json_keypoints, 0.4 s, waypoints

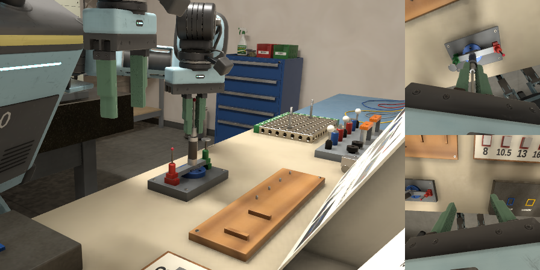R 440 -131 212, 0 0 -100, 0 -100 0, 70. L 455 124 122, 0 0 -100, -73 -68 0, 13. Camera 696 -588 310, -29 92 -26, 95 31 4
{"right": {"points": [439.8, -131.0, 332.3, 440.3, -85.6, 212.4, 439.9, -175.6, 212.1]}, "left": {"points": [455.1, 123.4, 241.9, 442.6, 112.1, 121.9, 467.0, 135.0, 121.9]}}

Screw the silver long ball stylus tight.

{"left": {"points": [455.1, 123.4, 241.9, 437.2, 107.0, 121.9, 472.5, 140.1, 121.9]}}
